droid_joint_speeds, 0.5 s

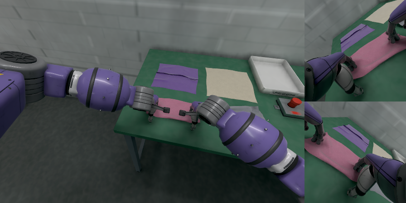R joints 57 31 -59 103 19 -78 58, 497 -91 18, -7 0 -100, 100 0 -7, 61, tips 15 9 124, 24 85 126, 7 85 125, -10 40 66. L joints 95 35 -109 102 33 -62 91, 498 92 17, -6 0 -100, -100 0 6, 60, tips 15 -10 125, 24 -86 125, 6 -84 125, -10 -40 66. Torso joints 475. Base. Head 12 50. Camera 139 16 540, 63 13 -77, 21 -98 0

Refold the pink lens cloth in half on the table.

[0.06, 0.01, 0.04, 0.02, 0.06, -0.05, -0.04, 0.37, 0.000, 0.000, 0.000, 0.000, -0.002, 0.000, -0.001, -0.002, 0.001, 0.000, 0.000, 0.000, 0.10, 0.01, -0.01, 0.04, 0.06, -0.01, -0.01, 0.36, 0.000, 0.000, 0.000, 0.000, 0.004, 0.000, 0.001, 0.000, -0.002, 0.000, 0.000, 0.000, -0.001, 0.000, 0.000, 0.000, 0.00, 0.00]
